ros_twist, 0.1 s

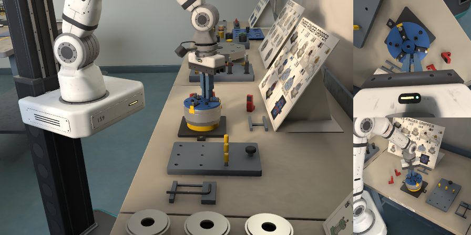R 457 132 101, 1 0 -100, -95 30 -1, 8. Base. Camera 981 -771 468, -53 75 -39, 83 56 -5

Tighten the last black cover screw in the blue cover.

twist: {linear: {x: 0.000, y: 0.000, z: 0.000}, angular: {x: 0.00, y: 0.00, z: 0.00}}
gripper: {position: 0.000}
cmd_vel: {linear: {x: 0.000, y: 0.000}, angular: {z: 0.00}}
